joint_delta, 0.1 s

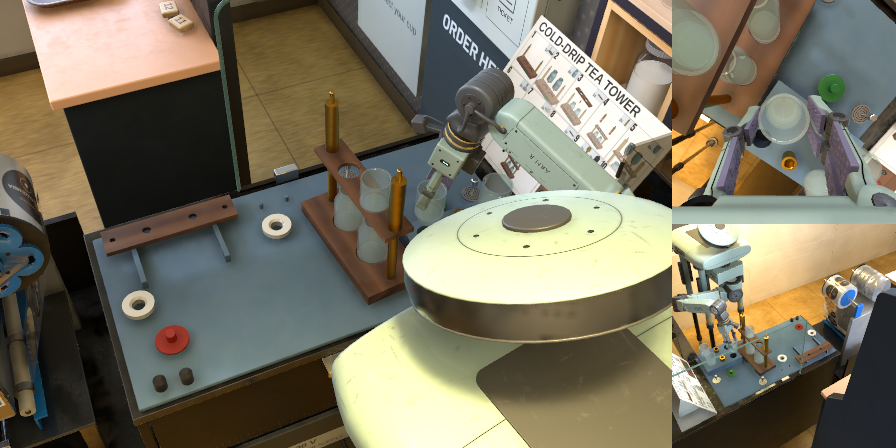R joints 100 98 -63 112 -69 97 -9, 578 -259 166, 23 12 -97, 46 -89 0, 53. Torso joints 619. Base. Camera -127 382 1111, 57 -35 -74, -53 -85 0

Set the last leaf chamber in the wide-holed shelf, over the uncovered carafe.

R464550536444541529511492 B500500500
